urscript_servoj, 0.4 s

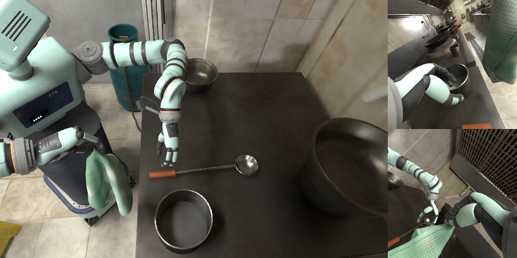R joints 94 53 -23 100 116 -75 24, 540 -30 1171, 22 52 -82, 32 76 57, 0, tips 12 32 105, 18 38 104, 3 42 106. L joints 99 68 -58 99 113 -69 59, 600 106 1013, -9 -37 -92, -92 38 -6, 30, tips 13 -18 104, 18 -61 105, 3 -60 105. Torso joints 131. Camera 845 -116 1613, -33 49 -81, 77 63 7
servoj([1.6348, 0.9166, -0.4070, 1.7447, 2.0180, -1.3022, 0.4107]) # right
rq_move(255) # right
set_thumb([0.012, 0.032, 0.105]) # right
set_index([0.018, 0.038, 0.104]) # right
set_middle([0.003, 0.042, 0.106]) # right
servoj([1.7331, 1.1936, -1.0181, 1.7266, 1.9682, -1.1966, 1.0378]) # left
rq_move(160) # left
set_thumb([0.013, -0.018, 0.104]) # left
set_index([0.018, -0.061, 0.105]) # left
set_middle([0.003, -0.060, 0.105]) # left
set_torso([0.131])

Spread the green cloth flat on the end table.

servoj([1.6350, 0.9165, -0.4074, 1.7439, 2.0183, -1.3028, 0.4102]) # right
set_thumb([0.017, 0.068, 0.085]) # right
set_index([0.015, 0.018, 0.092]) # right
set_middle([0.005, 0.028, 0.098]) # right
servoj([1.7005, 1.3760, -0.9742, 1.9725, 1.9484, -1.0561, 1.3824]) # left
rq_move(159) # left
set_thumb([0.012, -0.017, 0.105]) # left
